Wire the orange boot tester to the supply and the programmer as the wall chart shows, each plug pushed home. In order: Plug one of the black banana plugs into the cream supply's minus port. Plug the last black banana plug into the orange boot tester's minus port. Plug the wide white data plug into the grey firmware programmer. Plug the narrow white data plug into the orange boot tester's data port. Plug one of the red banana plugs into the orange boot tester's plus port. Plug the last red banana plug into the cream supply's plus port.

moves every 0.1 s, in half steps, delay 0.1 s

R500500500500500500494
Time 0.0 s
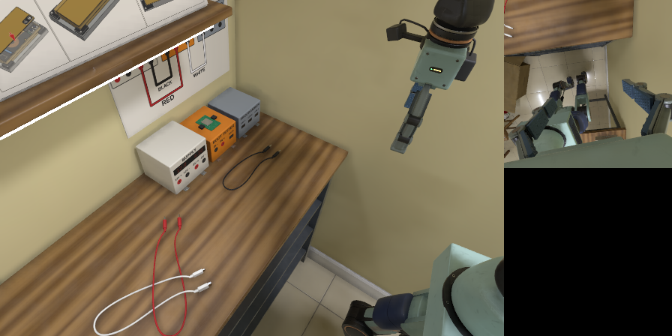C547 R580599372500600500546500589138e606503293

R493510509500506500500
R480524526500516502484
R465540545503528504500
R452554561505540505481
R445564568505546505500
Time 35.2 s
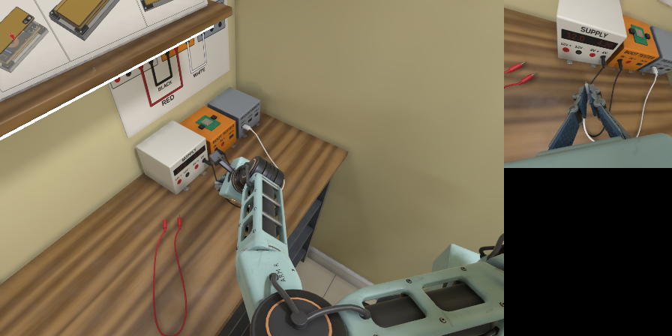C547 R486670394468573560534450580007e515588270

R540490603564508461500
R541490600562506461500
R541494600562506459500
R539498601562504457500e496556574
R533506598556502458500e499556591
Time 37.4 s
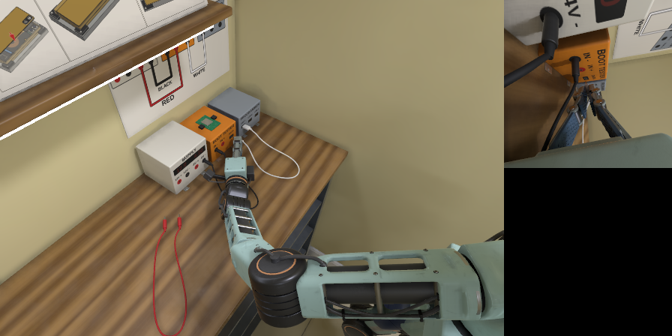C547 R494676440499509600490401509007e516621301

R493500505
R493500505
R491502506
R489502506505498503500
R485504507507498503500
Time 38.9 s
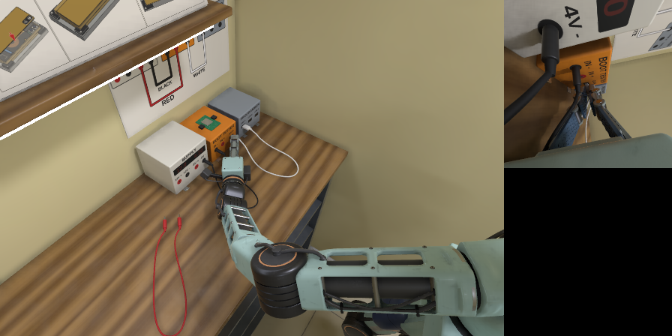C547 R492677442499506600495400506007e517623304

R505500495500502500515
R505500495500502500513
hold
hold
R500500498
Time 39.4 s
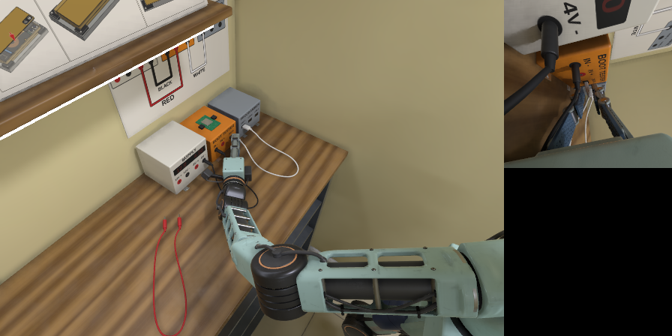C547 R493677441499506600495400506020e517623303

R499498480
R500490462496500503500
R499466458482500515500
R498442462466504528504
R495438458455512536500e474352466
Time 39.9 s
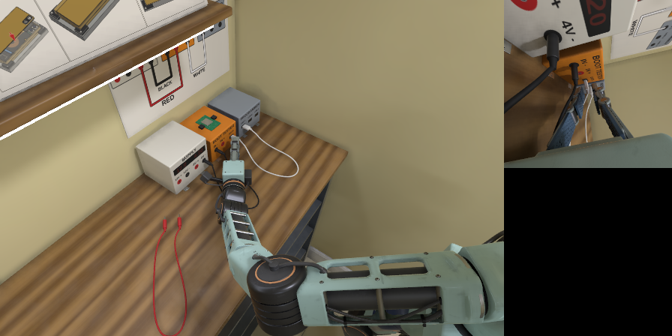C547 R492674435498511599499401511020e515618295

R488446453452518539505e486318500
R472464442454528538500e503304544
R458486430459540531500e523324577
R443500418458546527500e532374590
R436502411456550530500e531420584
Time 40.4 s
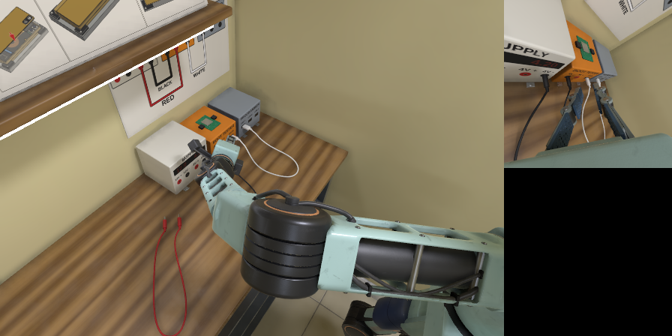C547 R487663420507550586537418544026e513574298

R436506408457552534500e525458573
R433508406457552536505e520480559
R435508406458550538500
R441510406460546541500
R446514410463544543500
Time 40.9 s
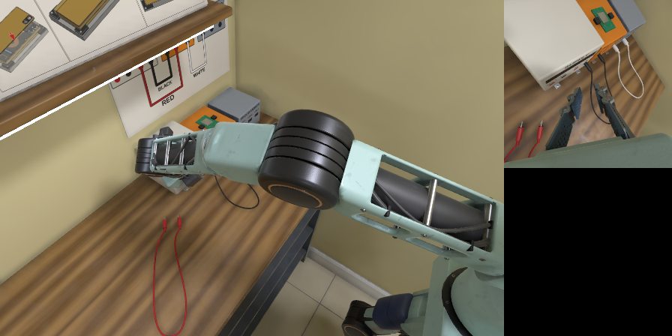C547 R469664394519582554579454541031e519563314

R451514415469540542500
R457514424474534539500
R468512443481526530500
R479508463487516520503
R489504482494508511503
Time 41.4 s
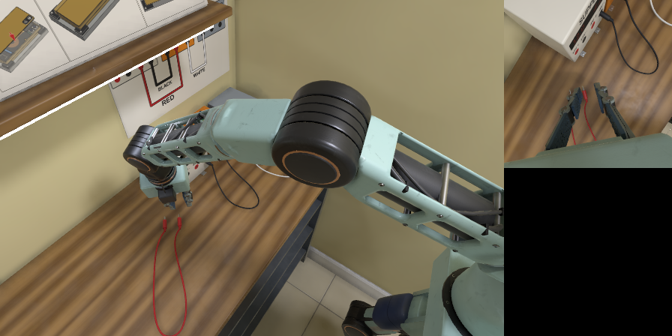C547 R457667373501596527598494518031e522556317

R496502490497504505497
hold
R500500500
hold
hold
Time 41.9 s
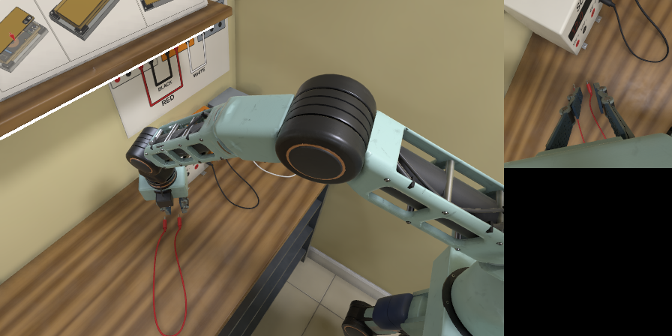C547 R456668370497597524599500514029e523555316

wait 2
R499518496500496500500
R501538494500494500500
R503556491500494500500
R501558492500494500500
R501548494
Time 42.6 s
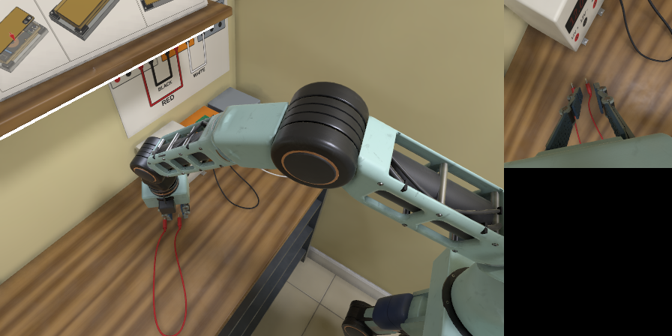C547 R456675369496597524599500517029e521558317

R500534498500498502500
R500518500
R500506500
R500506500500500498490
R500506500500500500490
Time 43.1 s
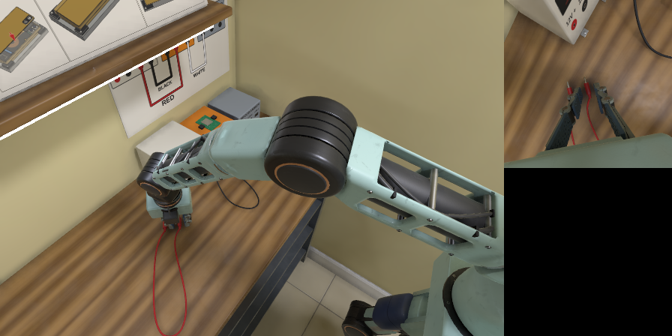C547 R456682369495597524598500519029e520562317

R500506500500500500490
R502506500500500500476
hold
hold
hold
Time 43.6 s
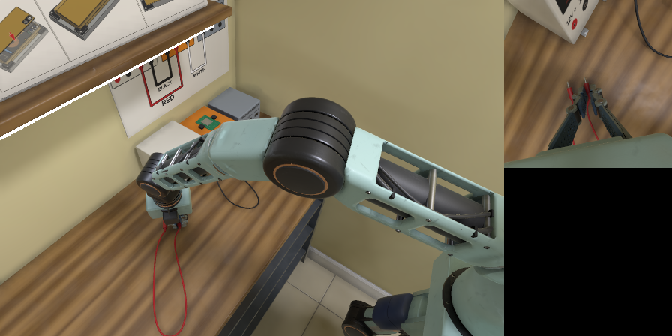C547 R456683369495597524598500519010e520562317

hold
R500490500
R500466500
R500446500
R502442500
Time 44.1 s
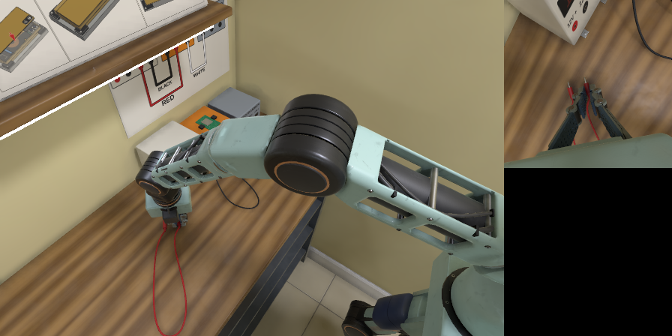C547 R456680369495597524598500519010e521560317

R500456500
hold
R498496500
hold
hold
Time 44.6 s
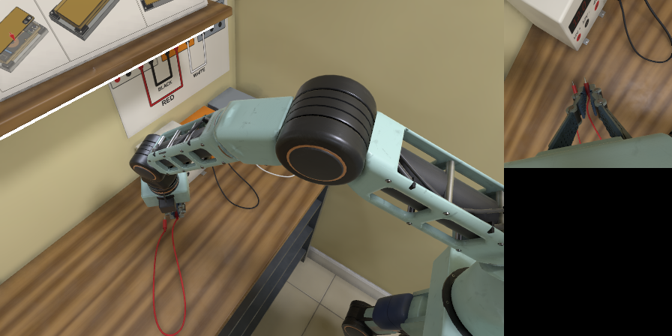C547 R456671369495597524598500519010e523555316

R513498518500492500500
R529496540500484500500
R545494563498478500500
R556492580498472500500
R564492591500466500500
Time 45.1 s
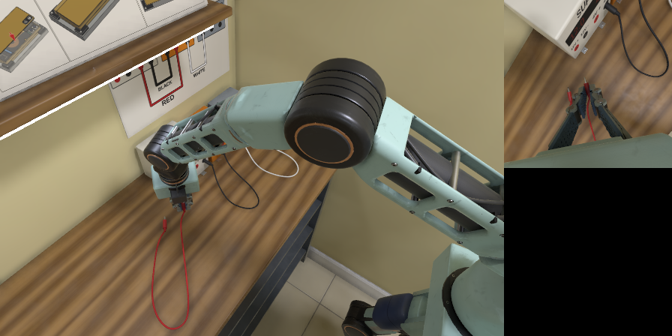C547 R461670376493597524596500529010e526551322

R567492594500466500500
R569492598500466500500
R571492595498466500500
R569490594500464500500
R567488596500464500500
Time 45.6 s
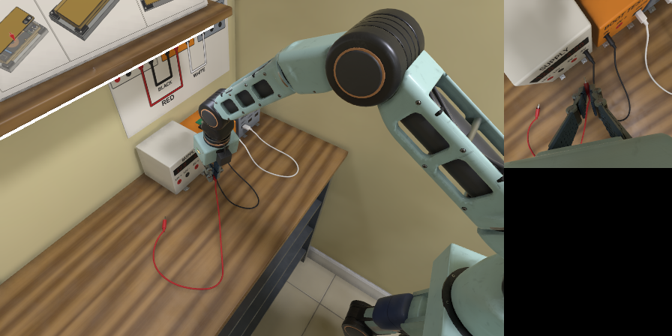C547 R480668402486597520581500558010e542546343

R565490598500466500500
R559498597500468500500
R534518581500474502500
R506538562500484502500
R482536540502494500500
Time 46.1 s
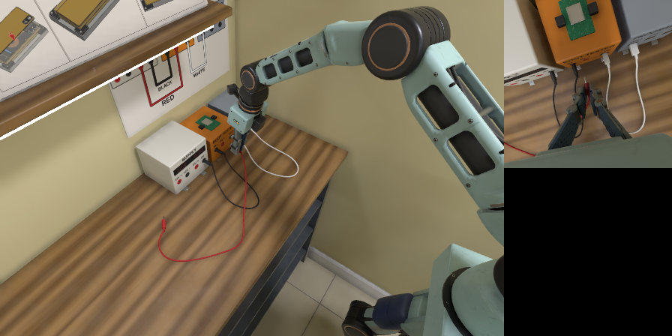C547 R495667428480597514560501580010e558553363

R476522524
R482508513
R491504506
R496500501
hold
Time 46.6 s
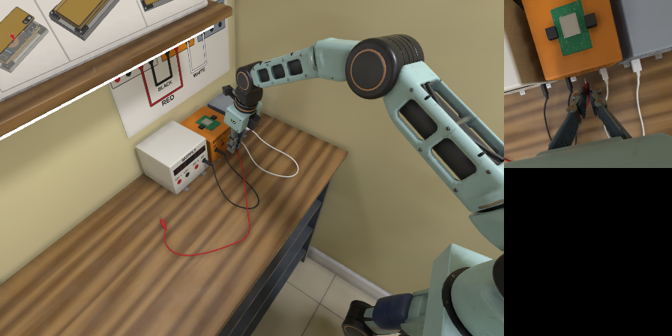C547 R491673434480597514558500581010e556564366

hold
hold
R494498501
R490498504
R489498506
R489500508500498500500
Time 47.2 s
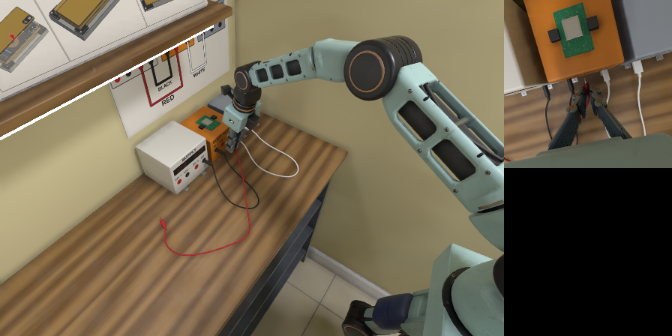C547 R490673434480597514558500581010e555564366

R488500510
R484500511
R482500511
R482500511
R482500511
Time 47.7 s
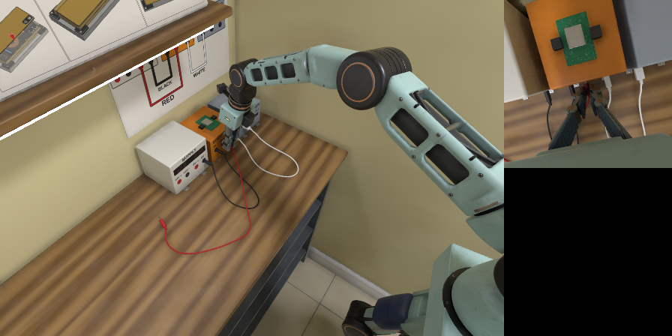C547 R487673436481597513557500582010e553570366

R480498512
hold
hold
R490498504
R496498501
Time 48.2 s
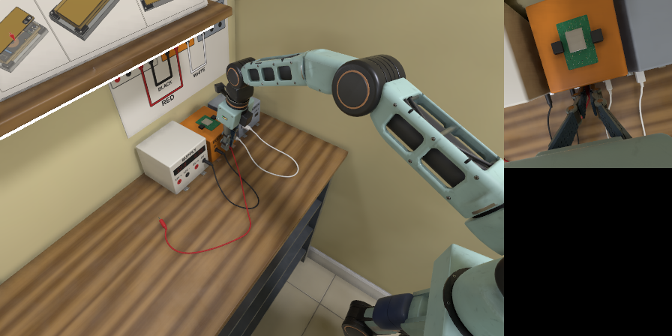C547 R486673437482597513557500582010e552572367

R498498498
R502498498
hold
hold
R502498498500500500515
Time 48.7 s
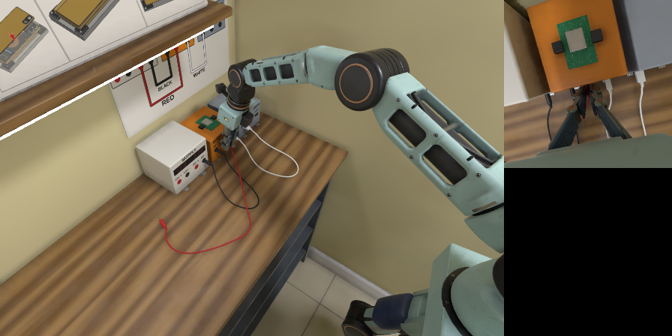C547 R486673437480597514557500582010e553570366

R502498498500500500514
hold
hold
R500498500
R503478495
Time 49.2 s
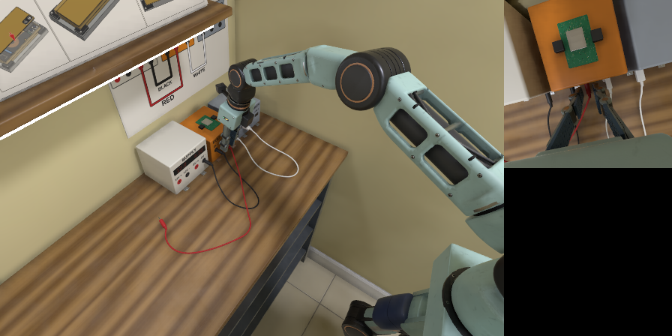C547 R487673437480597514557500582024e553569366

R504458485500502500500
R485456458500508500500
R462470429500512500505
R442486410500514500500
R439498405500516498500
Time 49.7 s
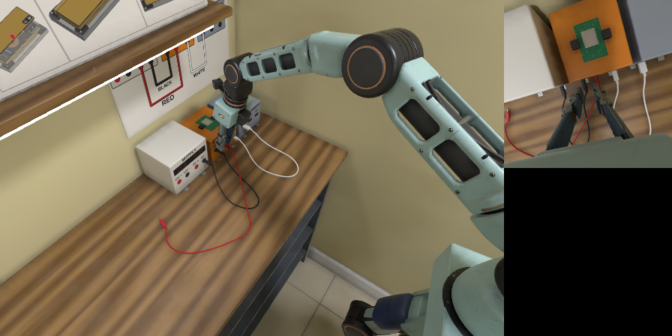C547 R483665428480597515562500579026e551558361

R434502398500518498500
R432500398500518500500
R434498396500518500500
R437500401500518500500e455496441
R434504400498518500500
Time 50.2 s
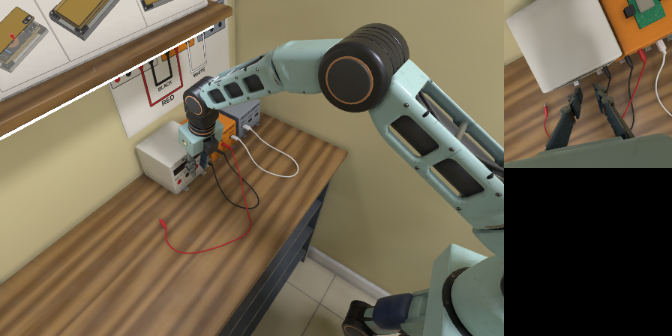C547 R465664401483597518574500568029e538552343

R435506404498516500500
R435510406500516500500
R445512414500516500500
R460512434500512500500
R475508458500506500500
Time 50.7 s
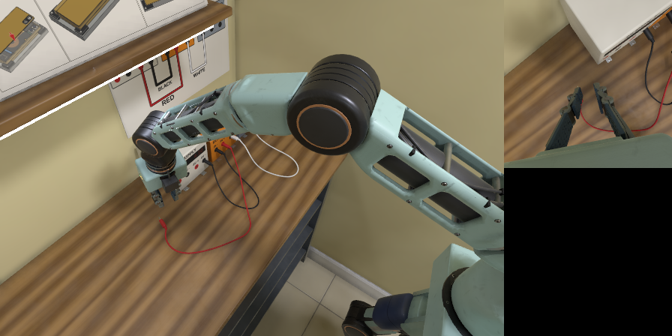C547 R448666374487597520584500555029e526555326

R488508478500504500500
R494504491
hold
hold
hold
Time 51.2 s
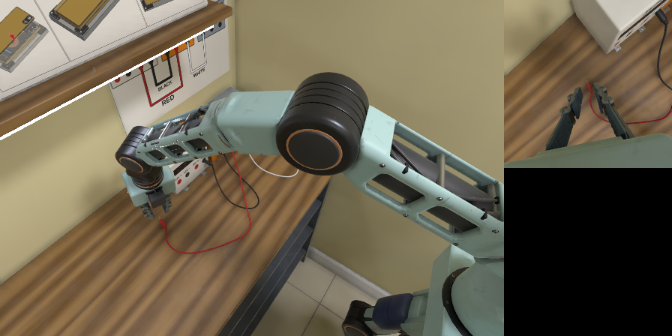C547 R445668368488597521586500551029e523557322

R502518500500496500500
R502538500500492500500
R502554500500488500500
R502560498500488500500
R502550500500492500500
